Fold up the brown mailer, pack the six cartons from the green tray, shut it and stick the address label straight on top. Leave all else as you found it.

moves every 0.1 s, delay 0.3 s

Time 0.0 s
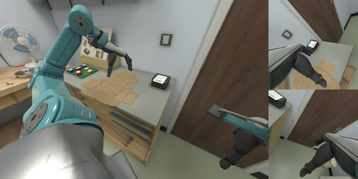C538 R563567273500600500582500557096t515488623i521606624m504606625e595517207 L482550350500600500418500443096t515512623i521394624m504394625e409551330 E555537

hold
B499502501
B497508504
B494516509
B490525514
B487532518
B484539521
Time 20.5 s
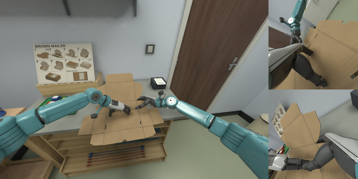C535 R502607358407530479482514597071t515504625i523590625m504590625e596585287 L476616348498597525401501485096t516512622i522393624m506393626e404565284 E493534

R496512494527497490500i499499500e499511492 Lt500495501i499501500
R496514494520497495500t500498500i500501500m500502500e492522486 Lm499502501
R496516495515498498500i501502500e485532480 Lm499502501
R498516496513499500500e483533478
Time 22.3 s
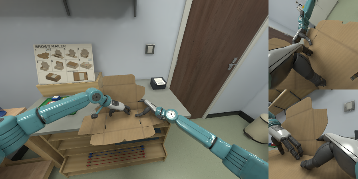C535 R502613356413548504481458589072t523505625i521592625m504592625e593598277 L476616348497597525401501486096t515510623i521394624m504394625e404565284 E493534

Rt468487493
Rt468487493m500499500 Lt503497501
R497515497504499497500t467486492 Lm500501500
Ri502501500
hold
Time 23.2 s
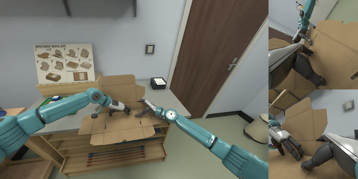C535 R502613356412547504482459589072t521504625i520591625m504592625e593598277 L476616348497597525401501486096t515510623i521394624m503394625e404565284 E493534

Rt491501500i500497500m500499500
Rt490497500i500499500
Rt490495500i500500501m500501500
Rt490494500i500500501
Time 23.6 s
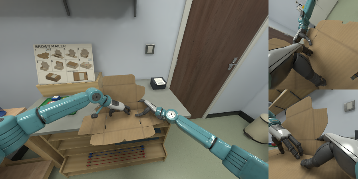C535 R503614356413549504480457588066t525508625i521588625m504589625e593599277 L476616348497597525401501486096t516510623i521394624m504394625e404565284 E493534

Rt490493500m500501500
Ri500499500m500501500
Rt489492500
Ri500499500
Rt491492499
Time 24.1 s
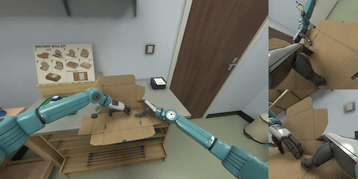C535 R502614356413549505480456588067t526509625i521591626m504590625e593599276 L476616348497597525401500485096t516510623i521394624m504394625e404565284 E493534

L499497498
R497512496t489495499 L500484495499499500500
R497512495t490495500i500498500m500498500 L501478478498495496500t500501501
R497512494t489494500 L502484456496490492500t498504500i500499500
Rt487493499i500497500 L502491443495486489500t498504500e462500472
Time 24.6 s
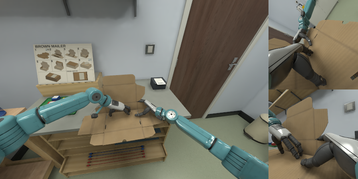C535 R502614356413549505480457588068t526508625i521591625m504591625e593599276 L476615347496597524401500485096t517508623i521395624m504394625e403564284 E493534

Rt485491499 L502494440495486488500e464502470
Rt483490499i500497501 L504499440496486486500
Rt481490499 L506505440498485483500
Rt479489498i501497501 L509510443500485481500
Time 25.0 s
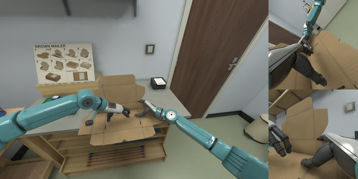C535 R503614356413549505480456588066t526509624i521591625m504589625e593599276 L477608329505598520405510470096t516512623i522396625m504394625e389563274 E493534

Rt477488497 L510514446502485481500
Rt475488497i501497500 L510519455505486481500
Rt474488497i501497500 L510527469508487483500
Rt472487496 L510534480510488485500e512548441
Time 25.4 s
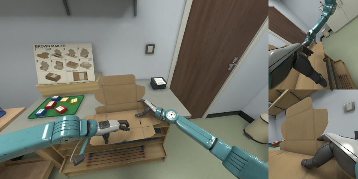C535 R502613356413548505481457588066t524509624i521590625m504589625e593599276 L479610307521596521416528453096t516512623i522396625m505394625e381572261 E493534

R498514496t471487495 L510541490511489486500e521545441
Rt470486494 L512549501511491488500
Rt469486494i501500500 L512550512509493492500
L509541522505495497500
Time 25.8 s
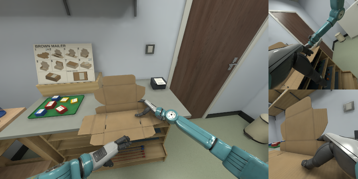C535 R502613356412548505482457589066t522508625i521588625m504589625e593599276 L485621293540583538440555443096t516512623i522396625m505394625e384597231 E493534

Rt469486493 L506523524502497499500
Rt470485493i502501500 L504504518
L502488508
Rt479488496i501499500 L501477500m499499500
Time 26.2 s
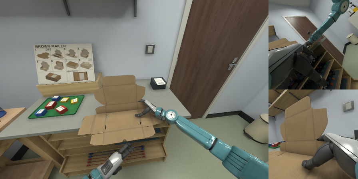C535 R502613356412547504482458589065t521508625i521588625m504589625e593599276 L489638297545575549450566444096t516512623i522396625m505394625e396609220 E493534

Rt490497500i500496500m500498500 L501471498498500502500
Rt493503500i500494500m500497500 L500468501497500503500
Rt493503500i500494500m500497500 L498468507495500505500m499496499
Rt491499500i500496500m500499500 L497469512493500506500m499496498
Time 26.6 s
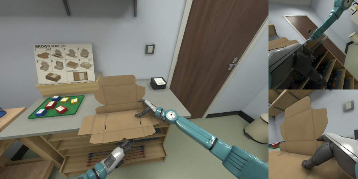C535 R502613356412547504482458589066t522508625i521588625m504589625e593599276 L490633301544575550451566443096t516512623i522396625m504396626e395608226 E493534

Rt489495500i500498500 L496471516491500507500t500501500m499495498
Rt489493500i500499500m500501500 L495473518490500508500m499494498
Rt488492500i500500501 L495476522489500510500
Rt488491500m500502500 L495480526489500510500m499494498
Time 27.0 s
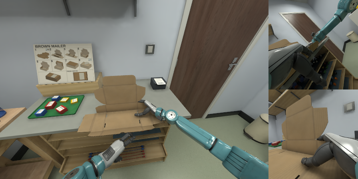C535 R502614355413549505481456588058t527513625i521586625m504586625e593599276 L489621303538581544447558439096t516512623i522396625m504397626e390600242 E493534

Rt488491500 L494487530489500509500m499493498
Rt490491500i500498500 L494495532490500508500
Rt490491500 L494498518494501506500m498493499
L493497491499502502500
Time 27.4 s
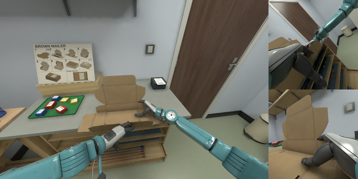C535 R502614356413549505481456588062t525512625i522589625m504588625e593599276 L487612311527591531440541431096t516512623i522396625m505396625e391589260 E493534

L488497473501503499500m497494499
L478499471500504499500e472488475
L470502477499505500500m497499500
L464503480498506501500m498501501
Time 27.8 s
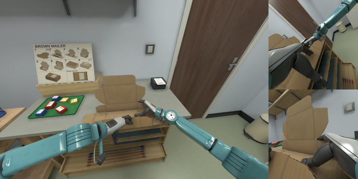C535 R502614356413549506481456588062t526511625i522589625m504588625e593599276 L485610312522594524435533431096t515512623i522396625m505390624e388584260 E493534

L460504483497507502500m499502501
L455505487497507503500m501503501
L450506490497506504500m501504500
L447506492496506504500m502503500
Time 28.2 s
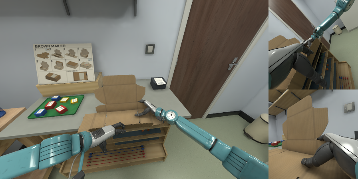C535 R502614355413549505481456588062t526511625i522589625m504588625e593599276 L472611302524595521430532436096t515513623i522396625m502389624e375574248 E493534

L446506492496506504500
L446505493496506504500
L458504495497505503500
L480502498
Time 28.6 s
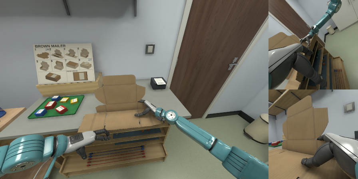C535 R502614356413549505481456588062t526511625i522589625m504588625e593599276 L454613298521597516423526441096t516513623i522396625m503393625e367562236 E493534

hold
hold
L500500500500500501500
hold
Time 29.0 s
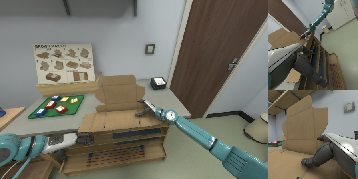C535 R502614356413549505481456588062t526511625i522589625m504588625e593599276 L438614296518598512419521446096t516513623i522396625m504393625e364554226 E493534

L497501508499502502500
L492502522497507505500
L490500532496509506500
L492495534496509505500
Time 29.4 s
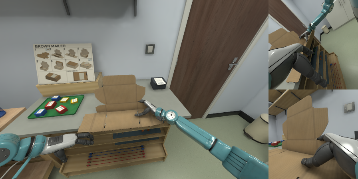C535 R502614356413549505481456588062t526511625i521589625m504588625e593599276 L437614296517598511418520446096t516513623i522396625m504393625e364555227 E493534

L497491532498506504500
L504487530e509501529
L512486527500500501500
L521488523m499499500
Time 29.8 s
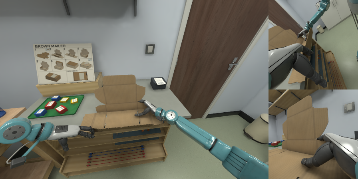C535 R502614356413549505481456588062t526511625i521589625m504588625e593599276 L434614306511599505412513454096t516513623i522396625m505394625e366558237 E493534

L529493516
L533498507m499498500
L533505496i500497499
L530511487i500496498
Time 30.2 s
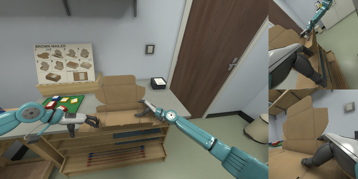C535 R502614356413549505481456588062t526511625i521589625m504588625e593600276 L439609317509599504411510456096t515513623i522396625m505395625e371560249 E493534

L513508492i500496499
L487497510500498500500i500496499m500501500
L466491521500491500500
L456492520500482499500i500499500e488490481
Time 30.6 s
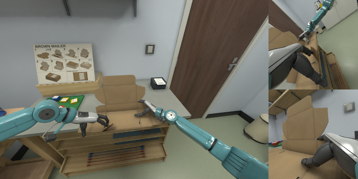C535 R502614356413549505481456588062t526511625i522589625m504588625e593599276 L452610316509599504411510456096t515513623i521396625m504393625e374562255 E493534

L454496520501475499500i500501500e488489479
L457499525501471499500
L465501533502471499500
L474503538503474498500
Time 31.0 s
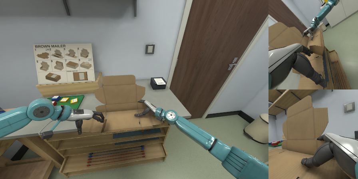C535 R502614356413549505481456588062t526511625i522589625m504588625e593599276 L439607323509599506420511441096t515513623i521393624m504394625e371558249 E493534

L489505539504484498500
L505508536504496498500
L515511527506506497500
L516514512510512494500
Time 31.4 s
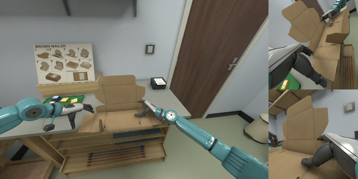C535 R502614356413549505481456588062t526511625i522589625m504588625e593599276 L426608335508599512446514417096t516513623i521395624m504394625e371559249 E493534

L516514499509518494500i503496499
L516510493505525497500i505493498
L519506490501531499500i508490498m501500500e511518510
L521505487499537500500i510486497
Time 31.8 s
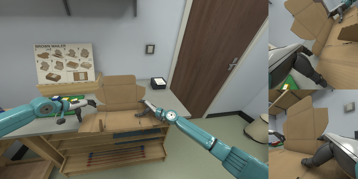C535 R503614356413549505481456588063t526511625i521589625m504588625e593599276 L429612346516596522444527422096t516513623i514401625m503394625e375564254 E493534

L518503487499537501500i509487496
L517498487496523505500t502495502i507495498
L522494488493506511500i505499499
L528494493492492514500t502494502i503502500
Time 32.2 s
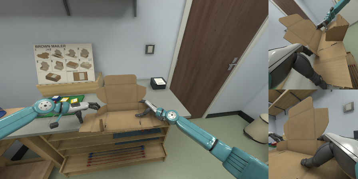C535 R503614356413548505481457588064t526509625i521588625m504589625e593599276 L434613342525596515417529452096t513517621i521392623m504394625e379570260 E493534

L530496499494483511500t501499500i501504501
L530498508497482506500t500501500i500505502
L525499512499485501500i496502502m500499500
L505499501500488499500i495500501
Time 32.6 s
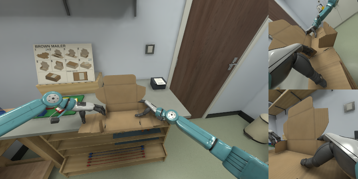C535 R503614356413549505480457588064t527509625i521588625m504589625e593599276 L441611338513599506411514457096t515511623i526392622m504394625e381566264 E493534

L484499485502490498500m500498500e481495478
L472499476504489496500e472494463
L471500475505487494500
L473503473507487493500
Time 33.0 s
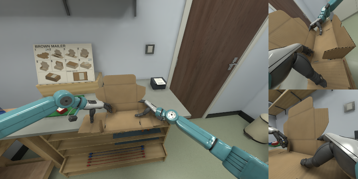C535 R503614355413549504480457588065t527509625i521588625m504589625e593599276 L450610339507600505422509438096t515512623i523394624m504394626e382564267 E493534

L476505470508487493500
L477506469509487492500
L480506471509488493500
L488505481506493495500
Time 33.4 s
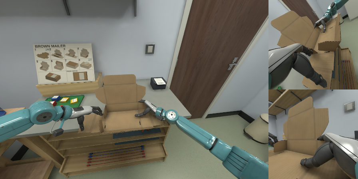C535 R503614355413549505480457588065t527509625i521588625m504589625e593599276 L439610329512598515436519426096t515512623i521394624m504393626e371561249 E493534

L496502494
hold
hold
hold
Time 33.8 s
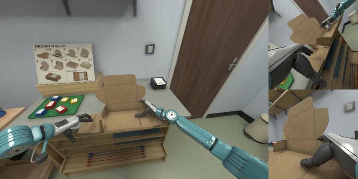C535 R503614356413549505480457588064t527509625i521588625m504589625e593599276 L431612319518594529450534420096t515512623i521394624m504393626e365559231 E493534

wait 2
L499501501
L499502502
hold
L500501501
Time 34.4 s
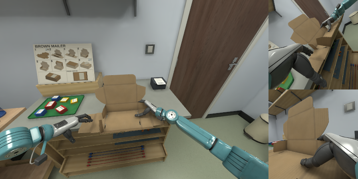C535 R503614355413549505480457588064t527509625i521588625m504589625e593599276 L431612319518594529451534420096t515512623i521394624m504393626e365559231 E493534

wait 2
Rt491493500i500499500 L497503495502499499500
Rt491495500 L495506489504499498500
Rt492496500m500499500 L494507486505499497500
R497512495t492497500 L495506486505499497500
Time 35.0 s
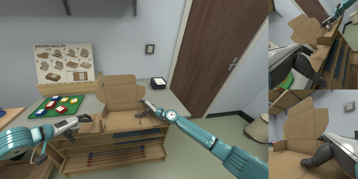C535 R503614355413549505480457588064t527509625i521588625m504589625e593599276 L431612319518594529451534420096t515512623i521394624m504393626e365559231 E493534

Rt490496499 L495506486505499497500
Rt488495499m500499500 L495507486506498497500
Rt484498500i500497501 L496507486505498497500
Rt488497500i500496500m500497500 L496508487505499497500
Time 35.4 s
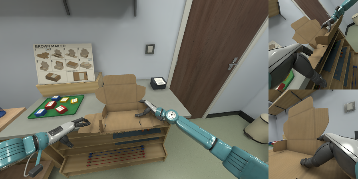C535 R503614355413549505480456588064t527510624i521589625m504588625e593599276 L429614313521591536454542422096t515512623i521394624m504393626e364558223 E493534

R497512496t486497500i500495500m500497500 L495509488504500497500
R497512496t484496500m500497500 L495511489504500497500
Rt483496500i500496501 L496510489504499498500e501502489
Rt481495500 L495510489504498498500e501500492
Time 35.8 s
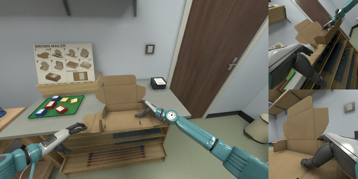C535 R503614355413549505481456588062t526510624i521587625m504586625e593599276 L427617308524586544457550425096t515512623i521394624m504393626e364558216 E493534

R497513496t479495499 L496509489504499497500
Rt477495499 L495510489504499497500
R498514496t475495498 L495514491505500497500e502506494
R498514496t474494497m500501500 L493527495507500496500e506524493
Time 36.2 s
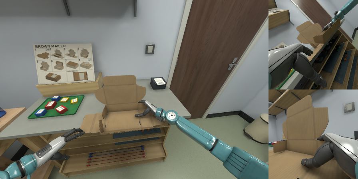C535 R503614355413548505481456588060t525510624i521586625m504584625e593599275 L425621303527583549460556427096t515512623i521394624m504393626e365559212 E493534

Rt472493497i500497500 L494537500509500495500e511540494
Rt471493496 L497534510508500496500e512540502
Rt470492496 L500524520506501497500e507526517
Rt470492496 L499515526e503514527
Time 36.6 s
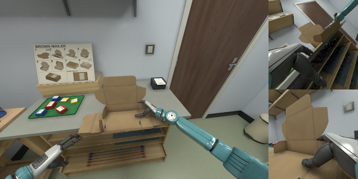C535 R503614355412548505481457588059t523511624i521586626m504585625e594599275 L423629300531577557464564433096t515512623i521394624m504393626e367568209 E493534

Rt469491495 L498508528e500504529
Rt469490495 L498496521500501500500e497494523
Rt468490495 L498485511500502500500e493482514
Rm500501500 L497479504499502500500e491474509
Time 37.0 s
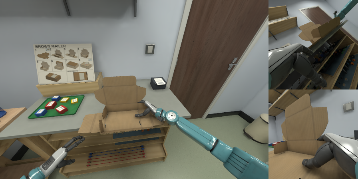C535 R502614355412547505482457589059t522511624i521585625m504585625e594599275 L423637307534571562466571438096t515512623i521394624m504393626e369576216 E493534

Rt467489494i500499500 L498477502499502500500e491471510
L499479502500503500500e493474509
Rt466489493i501500500 L501483503500503500500m500500499e495479507
Rt481493498i501498500m500499500 L503485503e497484506
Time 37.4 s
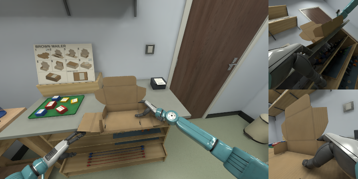C535 R502614355412547505482458589059t521511625i521584625m504586625e594599276 L422632312536571561465571439096t515512623i521394624m504393626e366567224 E493534

Rt491501500i501495500m500498500 L503485503500502500500e497483506
Rt494507500i500492500m500496500 L503485503500503500500e498483508
Rt493506500i500493500 L503484503m500499500e498480509
Rt492501500i500496500m500499500 L508478504498501497500e499481508
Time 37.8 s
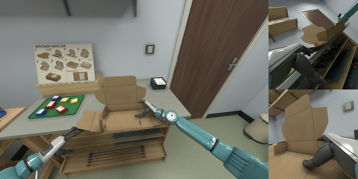C535 R502613355412547504482458589060t521511624i520584625m504586625e594599276 L422625312537571560463571440096t515512623i521394624m504394625e365561226 E493534

Rt492495500i500498500m500501500 L515470505496500493500e499482504
Rt492493500i500499500m500502500 L522469506493494484500m500498500
Rt491492500i500499500 L526473506490487475500m500499500
Rt491491500i499500500 L529477506487484471500e502510507
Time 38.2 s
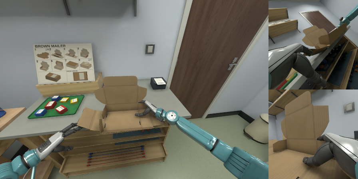C535 R503614355413549505481456588049t524518624i521581625m504582625e594599275 L424617313540570559463571440096t515512623i521394624m504395625e364553229 E493534

Rm500501500 L529478506487483470500i500498499e503513511
Rt491490500 L531485506490484474500i500497499e506517522
Rt491490501 L535492507494487481500e510521533
L537499512499493490500i501496499e515523540
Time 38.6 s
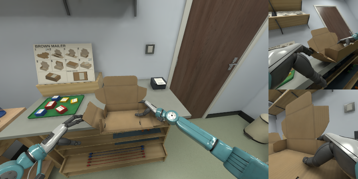C535 R503614355413549505480456588052t524517624i521584625m504584625e594599275 L437604315555562556501567425096t515512623i521395625m504393625e365553232 E493534

L538502517503499499500e518519543
Rm500501500 L532499525505507510500e516504538
Ri500499500 L525494531503514520500i501499500
L519493528496517526500
